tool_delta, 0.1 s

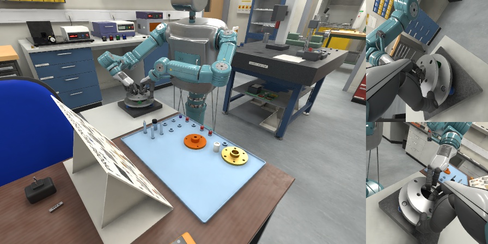R -281 442 993, 15 97 20, 78 1 -63, 20, tips 17 22 107, 17 70 108, 6 45 63. L -197 440 943, -17 97 -20, 78 0 -62, 22, tips 16 -21 107, 17 -71 108, 7 -45 63. Base. Camera 514, 2 53 85, 100 -3 0

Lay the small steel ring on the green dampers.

R500500501499500500485t501514495i502486493m500500500 L501499501500500500485t501484494i502515493m500500500
